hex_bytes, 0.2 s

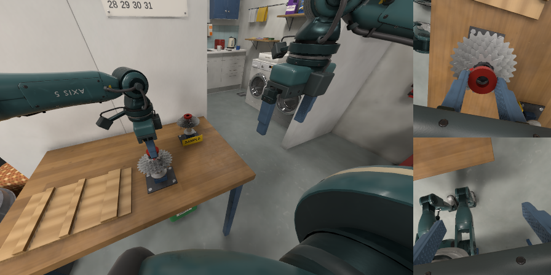R 174 167 271, 0 100 0, 91 0 42, 110. L -176 305 328, 0 100 0, -42 0 91, 38. Base. Camera 467, 0 62 79, 100 0 0

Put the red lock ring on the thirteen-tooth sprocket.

8008008008008008000008228138288017FA7B0BE1800800800
